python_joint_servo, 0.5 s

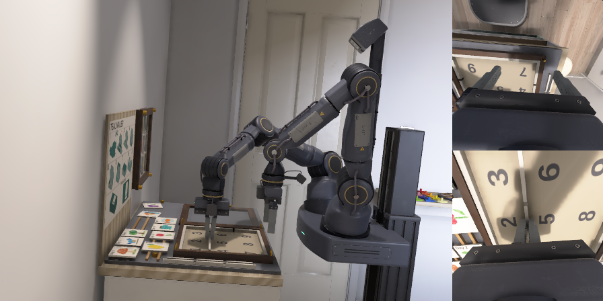R joints -29 76 22 55 -40 69 -33, 505 169 882, 0 0 -100, -100 -1 0, 5. L joints -10 9 -16 127 -25 45 12, 330 264 961, 0 0 -100, 0 100 0, 110. Torso joints 536. Base. Camera 521 1636 1332, -3 -99 -11, -100 2 8
right.servo_j([-0.499, 1.334, 0.391, 0.957, -0.705, 1.212, -0.573])
right.gripper.move(0.005)
left.servo_j([-0.171, 0.152, -0.281, 2.213, -0.437, 0.793, 0.205])
left.gripper.move(0.110)
torso.move(0.536)
base.move(0.000, 0.000, 0.000)

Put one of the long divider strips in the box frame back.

right.servo_j([-0.496, 1.346, 0.388, 0.950, -0.707, 1.205, -0.577])
left.servo_j([-0.171, 0.153, -0.281, 2.212, -0.437, 0.793, 0.204])
